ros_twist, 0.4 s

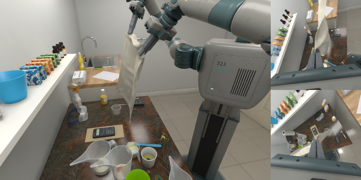R 77 -608 1416, 45 -8 -89, -89 -15 -44, 2. L 285 -389 1353, -2 -63 -77, -84 42 -33, 2. Camera 862 -38 1508, -73 -50 -46, -56 83 0

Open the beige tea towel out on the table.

right_twist: {linear: {x: -0.024, y: -0.026, z: -0.035}, angular: {x: 0.08, y: -0.01, z: -0.21}}
right_gripper: {position: 0.002}
left_twist: {linear: {x: 0.017, y: -0.017, z: 0.061}, angular: {x: 0.03, y: -0.06, z: -0.04}}
left_gripper: {position: 0.005}
